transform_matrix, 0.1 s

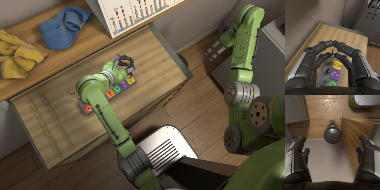R 389 -471 75, 0 0 -100, 0 100 0, 126, tips 18 -74 147, 18 74 147, -18 74 147, -18 -74 147. L 538 -3 172, 28 -77 -57, -94 -34 0, 0, tips 18 6 146, 18 -5 146, -18 -12 147, -18 12 147. Base. Camera 252 188 894, 18 -21 -96, -56 -82 8
right matrix: -1.000 0.000 -0.002 0.389 0.000 1.000 0.001 -0.471 0.002 0.001 -1.000 0.075; gripper: 0.126; thumb: 0.018 -0.074 0.147; index: 0.018 0.074 0.147; middle: -0.018 0.074 0.147; ring: -0.018 -0.074 0.147
left matrix: 0.197 -0.939 0.281 0.538 -0.536 -0.343 -0.771 -0.003 0.821 0.001 -0.571 0.172; gripper: 0.000; thumb: 0.018 0.006 0.146; index: 0.018 -0.005 0.146; middle: -0.018 -0.012 0.147; ring: -0.018 0.012 0.147
base: 0.000 0.000 0.000

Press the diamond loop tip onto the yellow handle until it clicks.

right matrix: -1.000 0.000 -0.002 0.389 0.000 1.000 0.000 -0.471 0.002 0.000 -1.000 0.075
left matrix: 0.196 -0.940 0.280 0.538 -0.534 -0.342 -0.773 -0.002 0.822 0.002 -0.569 0.172; thumb: 0.018 0.000 0.143; index: 0.018 0.006 0.140; middle: -0.018 0.004 0.140; ring: -0.018 -0.003 0.140
